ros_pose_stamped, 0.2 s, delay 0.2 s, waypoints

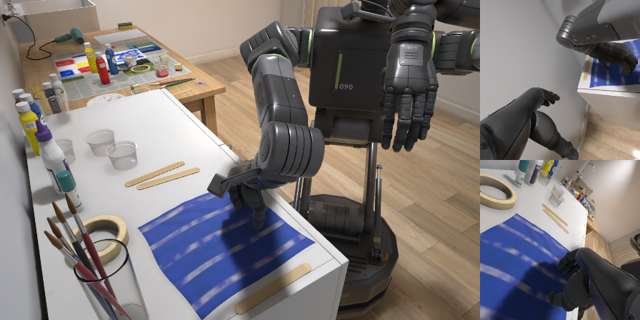R 603 -208 36, -3 3 -100, -71 -70 0, 46, tips 15 17 124, 21 78 125, 4 77 125, -12 78 122, -27 80 109. L 481 17 177, 0 0 -100, -100 0 0, 96, tips 15 12 123, 21 -106 124, 4 -106 125, -13 -107 122, -28 -104 102. Camera 1052 -94 482, -79 -22 -58, -25 97 -4
right_pose: {position: {x: 0.6031, y: -0.2084, z: 0.0358}, orientation: {x: -0.922, y: 0.385, z: 0.022, w: 0.010}}
right_gripper: {position: 0.0459}
right_thumb: {thumb_x: 0.0151, thumb_y: 0.0165, thumb_z: 0.1241}
right_index: {index_x: 0.0209, index_y: 0.0776, index_z: 0.1251}
right_middle: {middle_x: 0.0040, middle_y: 0.0773, middle_z: 0.1254}
right_ring: {ring_x: -0.0124, ring_y: 0.0777, ring_z: 0.1218}
right_little: {little_x: -0.0274, little_y: 0.0802, little_z: 0.1094}
left_pose: {position: {x: 0.4812, y: 0.0167, z: 0.1768}, orientation: {x: 0.708, y: -0.706, z: -0.001, w: 0.001}}
left_gripper: {position: 0.0960}
left_thumb: {thumb_x: 0.0151, thumb_y: 0.0120, thumb_z: 0.1231}
left_index: {index_x: 0.0211, index_y: -0.1057, index_z: 0.1242}
left_middle: {middle_x: 0.0040, middle_y: -0.1062, middle_z: 0.1253}
left_ring: {ring_x: -0.0125, ring_y: -0.1069, ring_z: 0.1216}
left_little: {little_x: -0.0281, little_y: -0.1044, little_z: 0.1022}

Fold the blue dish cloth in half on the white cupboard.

right_pose: {position: {x: 0.5996, y: -0.2109, z: 0.0257}, orientation: {x: -0.923, y: 0.383, z: 0.022, w: 0.010}}
right_gripper: {position: 0.0463}
right_index: {index_x: 0.0209, index_y: 0.0785, index_z: 0.1256}
right_middle: {middle_x: 0.0040, middle_y: 0.0772, middle_z: 0.1254}
right_ring: {ring_x: -0.0125, ring_y: 0.0782, ring_z: 0.1217}
right_little: {little_x: -0.0273, little_y: 0.0801, little_z: 0.1094}
left_pose: {position: {x: 0.4813, y: 0.0168, z: 0.1769}, orientation: {x: 0.708, y: -0.706, z: -0.001, w: 0.000}}
